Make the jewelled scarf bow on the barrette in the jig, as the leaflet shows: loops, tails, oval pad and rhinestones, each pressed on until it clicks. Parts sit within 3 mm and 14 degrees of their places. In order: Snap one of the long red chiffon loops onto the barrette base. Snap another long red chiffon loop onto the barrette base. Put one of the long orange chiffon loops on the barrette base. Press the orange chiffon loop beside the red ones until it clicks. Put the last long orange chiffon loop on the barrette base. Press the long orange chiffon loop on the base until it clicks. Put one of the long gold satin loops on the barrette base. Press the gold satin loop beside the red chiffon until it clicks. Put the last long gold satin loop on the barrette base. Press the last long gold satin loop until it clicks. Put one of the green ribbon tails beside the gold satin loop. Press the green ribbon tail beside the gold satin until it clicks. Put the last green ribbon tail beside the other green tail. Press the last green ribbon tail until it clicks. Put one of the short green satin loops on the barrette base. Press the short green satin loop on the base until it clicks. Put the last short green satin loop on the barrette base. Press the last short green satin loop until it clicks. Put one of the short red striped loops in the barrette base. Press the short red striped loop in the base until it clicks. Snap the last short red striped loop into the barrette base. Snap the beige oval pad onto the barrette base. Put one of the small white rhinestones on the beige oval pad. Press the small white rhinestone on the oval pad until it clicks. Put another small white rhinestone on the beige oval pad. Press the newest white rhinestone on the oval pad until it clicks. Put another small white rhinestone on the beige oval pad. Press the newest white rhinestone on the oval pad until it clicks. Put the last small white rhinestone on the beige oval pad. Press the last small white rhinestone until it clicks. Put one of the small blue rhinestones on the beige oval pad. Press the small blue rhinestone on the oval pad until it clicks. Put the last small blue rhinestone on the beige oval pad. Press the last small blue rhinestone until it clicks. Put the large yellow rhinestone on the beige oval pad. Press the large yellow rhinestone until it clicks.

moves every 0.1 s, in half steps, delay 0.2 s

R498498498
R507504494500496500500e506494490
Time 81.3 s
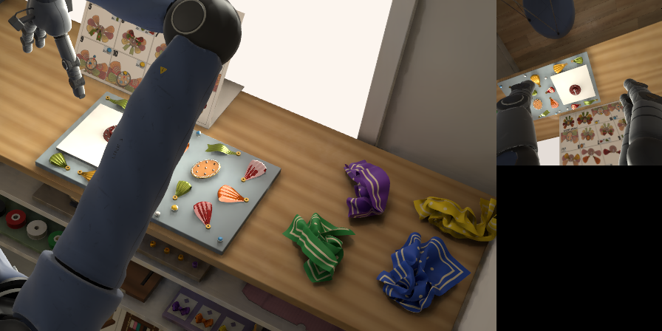C547 R428776580500600501435499576152t500408677i515590678m485590678e504687502

R522514489500490500500e515482474
R543528480500482500500e523466456
R562540474500476500500e525452439
R573548467500472500500e536464441
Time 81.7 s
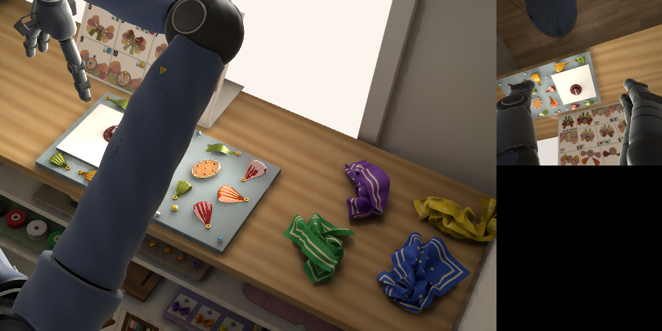C547 R433780579500600500430500571152t500408677i515590678m485590678e506682497

R575548467500470500500
R573550469500470502500e560512466
R570550472500470502500
R563546472502472500500
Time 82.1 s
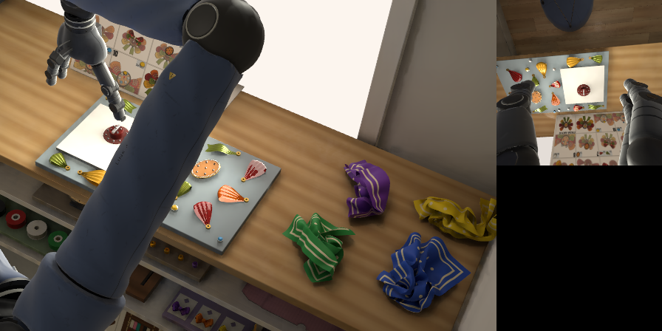C547 R449791572500600500416500554152t500408677i515590678m485590678e515679487

R558542475502474498500
R547532479500480498500
R532522487500486500500
R517512492500492500500
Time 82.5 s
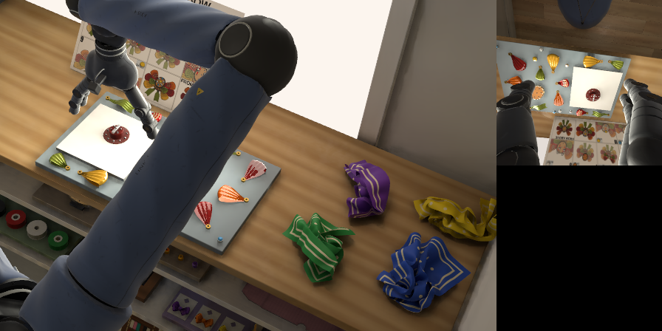C547 R462800567500600501407499537152t500408677i515590678m485590678e525682481

hold
R498498500
hold
hold
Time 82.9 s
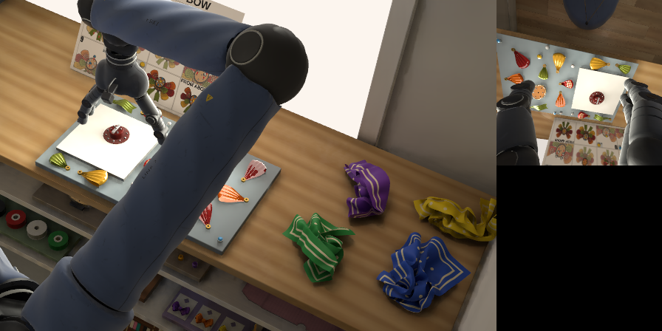C547 R464802566499600501406499533152t500408677i515590678m485590678e527683480

hold
hold
R494496501
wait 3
R512506491500494500500t500505500i500495500m500495500e506498490
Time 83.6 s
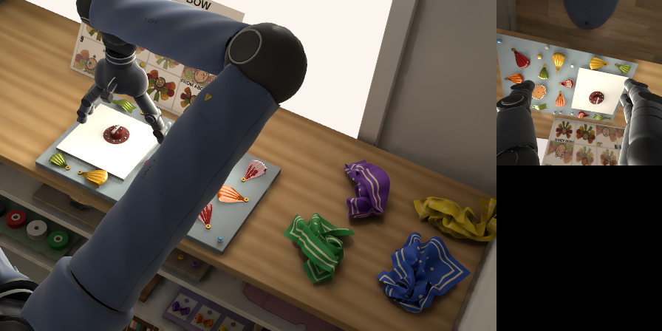C547 R464801566499600501406499534152t500408677i515590678m485590678e527683480

R533514482500486500500t500512500i500488500m500488500
R554522474500478500500t500511500i500489500m500489500
R569528468500474500500t500510499i500490499m500490499
R576530465500472500500t500507499i500489499m500489499
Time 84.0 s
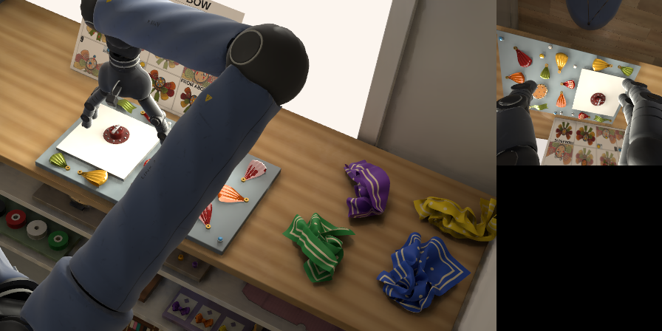C547 R469804563499600501404499527142t500417677i515581679m485581679e531683476

R576532465500470498500t500506500i500489500m500489500e541508456
R574534465500472498500t500506500i500488500m500488500
R571536468500472498500t500507500i500487500m500487500
R570542472500474498500t500508500i500488500m500488500e538518467
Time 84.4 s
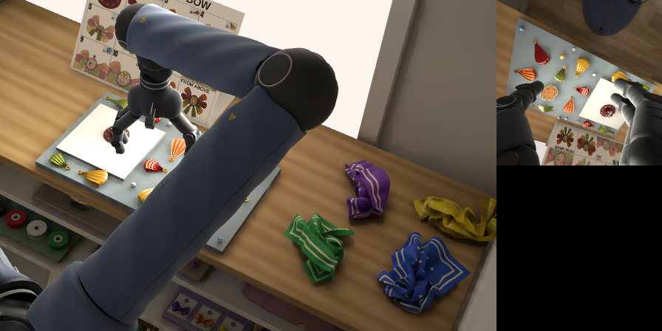C547 R486811556499600501400499505120t500426677i515568678m485568678e540685466

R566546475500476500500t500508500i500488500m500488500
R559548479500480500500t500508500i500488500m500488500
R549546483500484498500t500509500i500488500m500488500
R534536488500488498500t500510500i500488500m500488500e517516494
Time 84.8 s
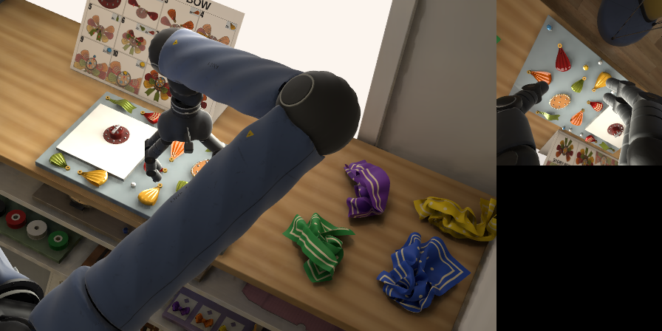C547 R501821550499600500401499486096t500435677i515553678m485553678e549690460

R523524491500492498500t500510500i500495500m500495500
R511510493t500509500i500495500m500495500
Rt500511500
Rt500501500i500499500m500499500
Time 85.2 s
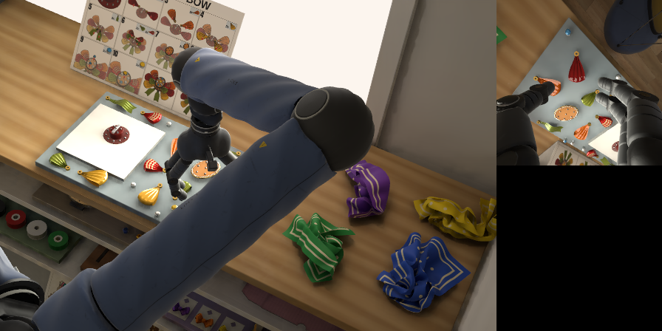C547 R508828547499600500402499478073t500447677i515542678m485542678e551692459

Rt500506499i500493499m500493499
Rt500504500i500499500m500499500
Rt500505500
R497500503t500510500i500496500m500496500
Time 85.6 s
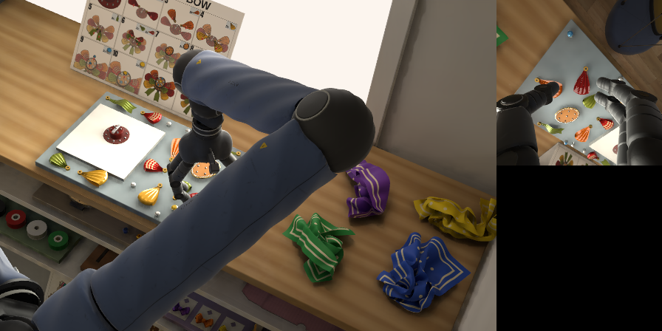C547 R509828547500600500402500479061t500454676i515538678m485538678e551692459

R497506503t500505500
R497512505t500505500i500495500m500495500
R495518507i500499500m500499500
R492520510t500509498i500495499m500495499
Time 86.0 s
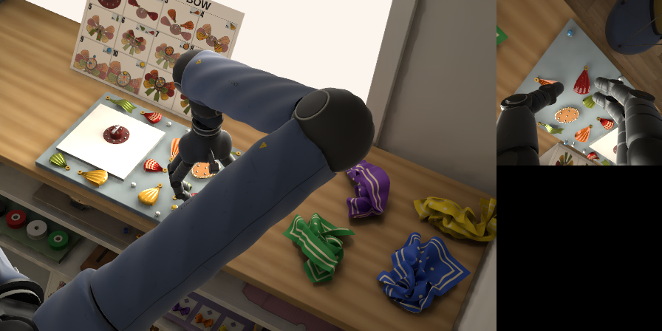C547 R508829548500600500402500479050t500462676i515535678m485535678e551693460

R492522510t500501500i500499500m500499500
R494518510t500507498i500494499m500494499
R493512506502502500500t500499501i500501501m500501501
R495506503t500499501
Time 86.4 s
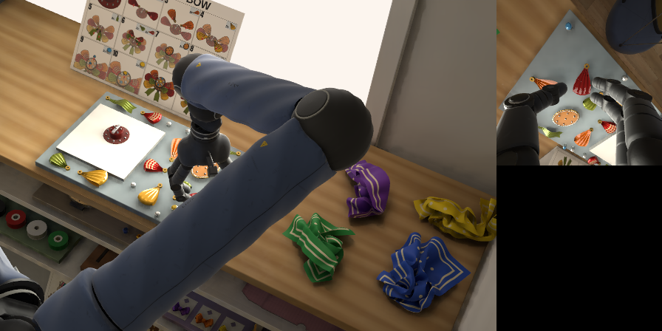C547 R508834550500600500402500479042t500467676i515532677m485532677e552697464

R496500501500500500500
hold
hold
hold
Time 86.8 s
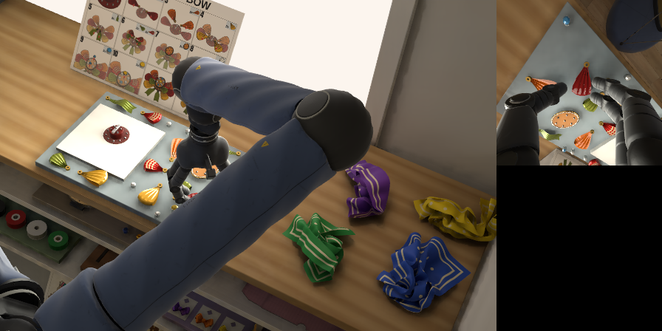C547 R507836550499600500402500479043t500466677i515532678m485532678e552698464

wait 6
R496500499500498500500
R494500499500494500500
R492502502500490500500
R492506502500486500500e495500507
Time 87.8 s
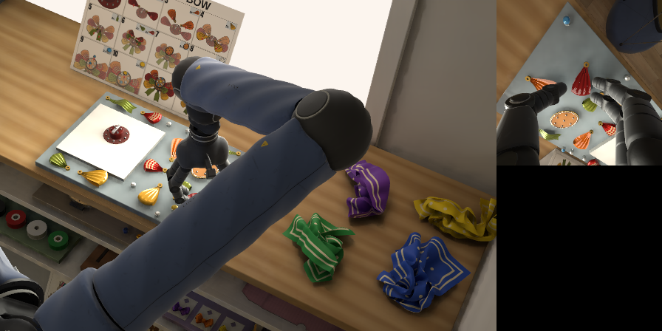C547 R507836550499600500403499477043t500466677i515532678m485532678e552698464

R494510501500490500500
R496512501500494500500
R496512501
R498508500
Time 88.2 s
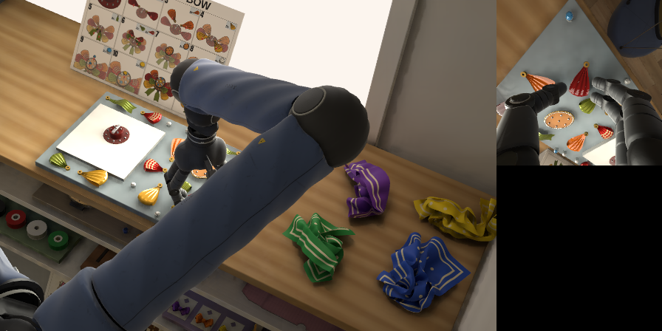C547 R506838551499600500405499470043t500466677i515532678m485532678e551698466

R498506500
hold
R496500499
hold
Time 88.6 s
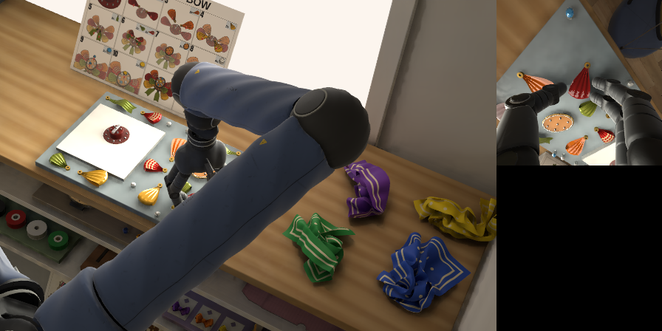C547 R506840551499600500405499470043t500466677i515532678m485532678e552699466

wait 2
Rt500505500i500495500m500495500
hold
Rt500505500i500495500m500495500
Rt500505500i500495500m500495500
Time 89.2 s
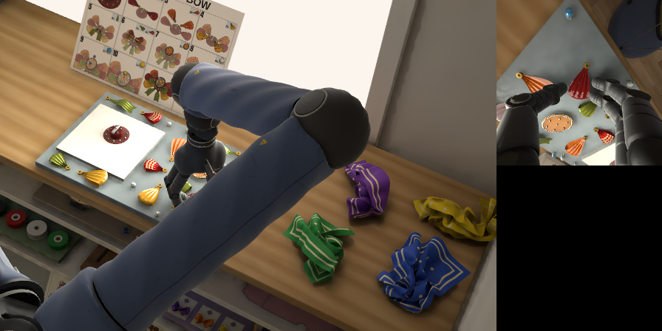C547 R506840550499600500405499470037t500470677i515529678m485529678e552699466

Rt500500499i500495500m500499500
Rt500499500i500495500
Rt500504499i500498499m500496499
Rt500510498i500497498m500493498
Rt500514496i500494497m500490497
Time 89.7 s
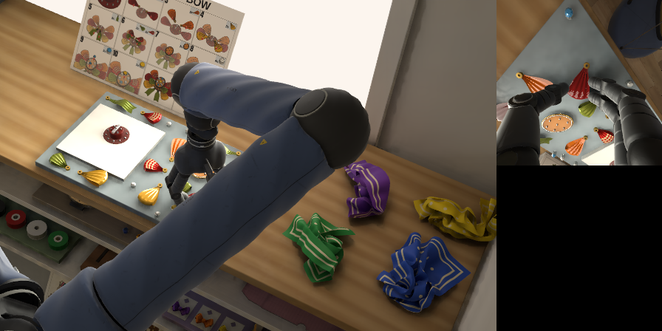C547 R506840550499600500405499470034t500469677i515524679m485528679e552699466

Rt500514496i500492498m500489497
Rt500512496i500493498
R498496500
R498492500i500495499
R498484500m500488496
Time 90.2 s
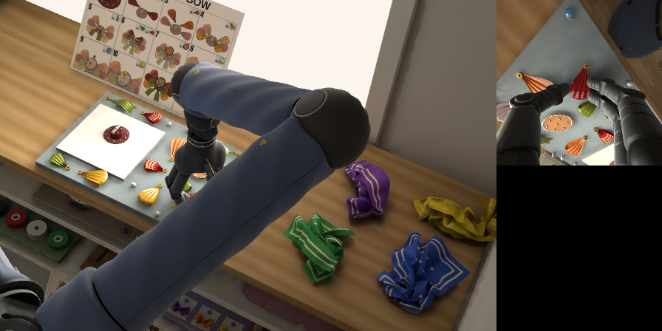C547 R506840550499600500405499470030t500473676i515523677m485528679e552699466

R496478501
R496474501
R498474500
R498476500
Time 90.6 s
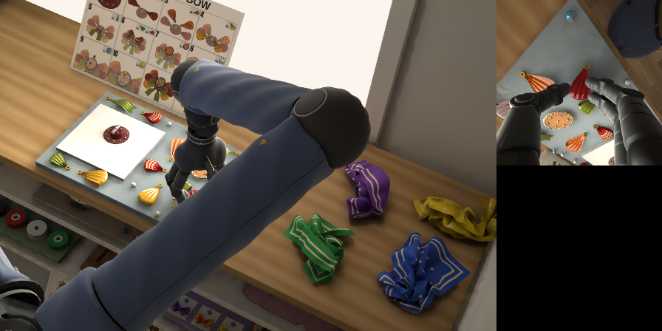C547 R506837551499600500405499470028t500474676i515520677m485528679e551697465

R498484500
R496492501
R496496501
hold
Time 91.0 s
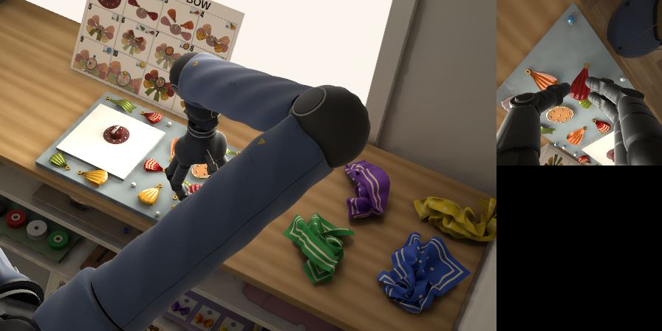C547 R506833550499600500405499470028t500474676i515520677m485528679e551695464

hold
R486490511500494498500e488492511
R474482522500488498500
R458476532500482500500i500499500m500486496
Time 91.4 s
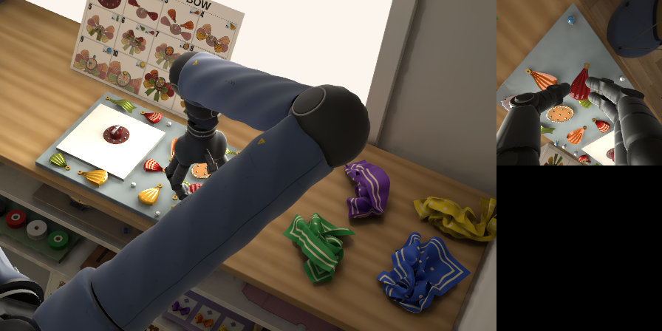C547 R505832551499600500405499468028t500474676i515520677m485528679e549694465

R447472538500476500500e463482537
R442472544500474500500
R439478546500474500500
R439486548500474500500
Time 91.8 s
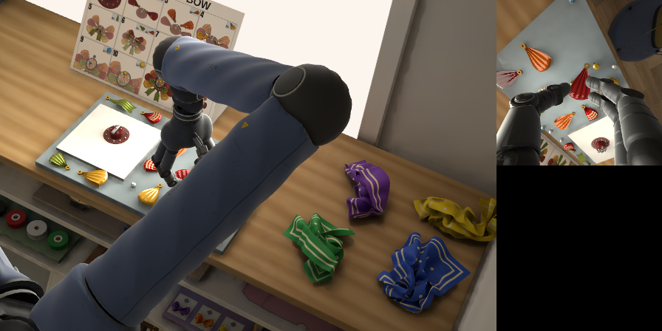C547 R495827559499600500412499453028t500474676i515521677m485528679e541690472

R438490551500474500500e450494552
R438496553502474500500
R438500551502474500500
R438502551500476500500
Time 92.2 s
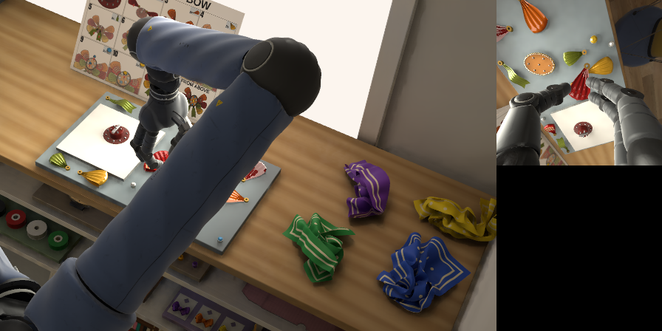C547 R482825570500600500422500437028t500474676i515521677m485528679e530689484

R440500552500476500500e450504550
R440500552502474502500
R441498550502474500500
R441498548502476500500e442506544
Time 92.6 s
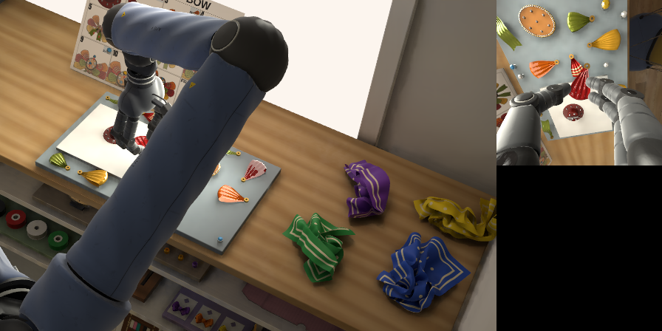C547 R470825582499600499436499423028t500474676i515521677m485528679e519690495

R439498548502476500500
R437500549500476500500
R437500549500476500500
R439502548502474502500
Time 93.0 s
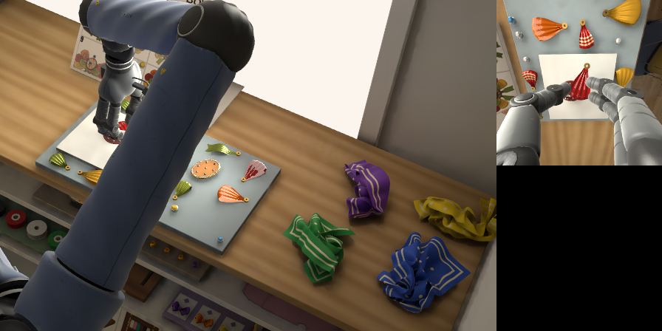C547 R457826592500600499451499413028t500474676i515521677m485528679e505691504

R443504546502474502500e442510535
R449512540502478500500e451520538
R453520535502482500500e474542541
R467520526500486500500e495548534
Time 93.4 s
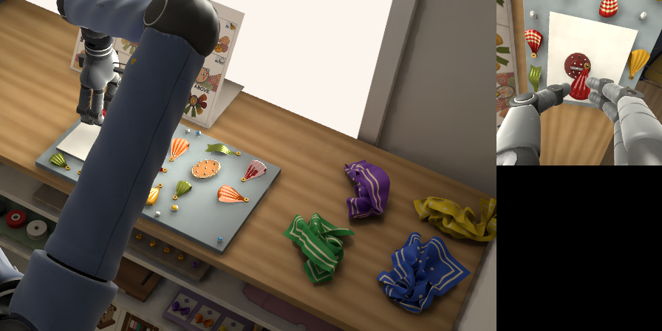C547 R445827602500600499468499405028t500474676i515521677m485528679e492693512

R479514517500492500500
R487504507502496500500e503520512
hold
hold
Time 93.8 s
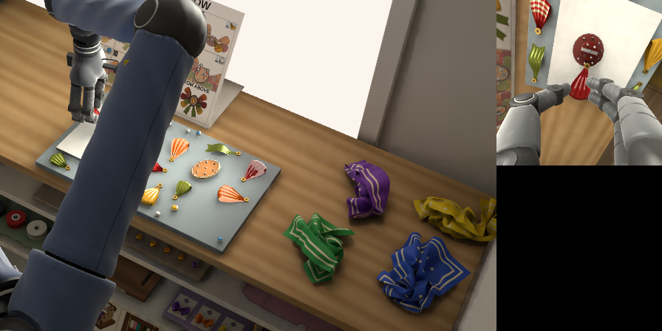C547 R439831607500600499475499403028t500474676i515521677m485528679e491700518

hold
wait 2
R502498498
hold
Rt500510497m500485495
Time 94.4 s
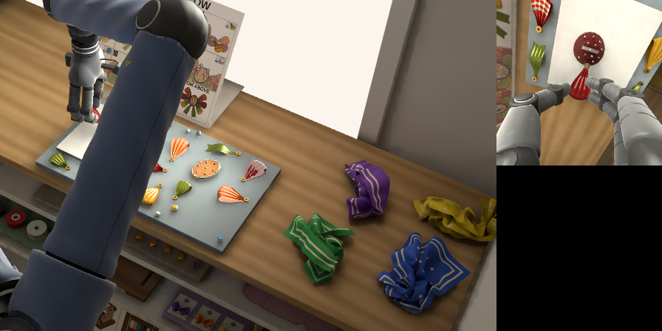C547 R439831607500600500475500403028t500474676i515521677m485528679e491700518

hold
hold
R502500498
R502502498500502498500
